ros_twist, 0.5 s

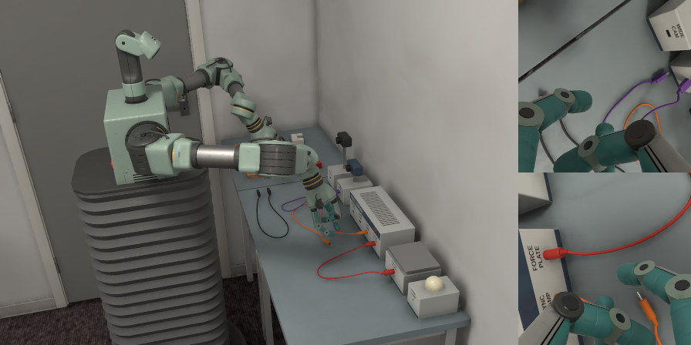R 559 -259 91, 33 -33 -88, -63 62 -47, 31, tips 0 28 102, 18 10 146, -19 11 146. L 480 176 138, 47 -2 -88, 88 -5 47, 32, tips 0 -29 103, 18 -10 146, -19 -10 146. Base. Camera 123 -1620 1033, 14 88 -46, 98 -19 -7

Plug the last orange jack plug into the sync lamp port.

right_twist: {linear: {x: -0.041, y: 0.142, z: -0.068}, angular: {x: -0.01, y: -0.01, z: -0.58}}
right_gripper: {position: 0.031}
right_thumb: {thumb_x: 0.000, thumb_y: 0.000, thumb_z: 0.000}
right_index: {index_x: 0.000, index_y: 0.000, index_z: 0.000}
right_middle: {middle_x: 0.000, middle_y: 0.000, middle_z: 0.000}
left_twist: {linear: {x: 0.000, y: 0.003, z: 0.000}, angular: {x: 0.00, y: 0.00, z: 0.00}}
left_gripper: {position: 0.032}
left_thumb: {thumb_x: 0.000, thumb_y: 0.000, thumb_z: 0.000}
left_index: {index_x: 0.000, index_y: 0.000, index_z: 0.000}
left_middle: {middle_x: 0.000, middle_y: 0.000, middle_z: 0.000}
cmd_vel: {linear: {x: 0.000, y: 0.000}, angular: {z: 0.000}}
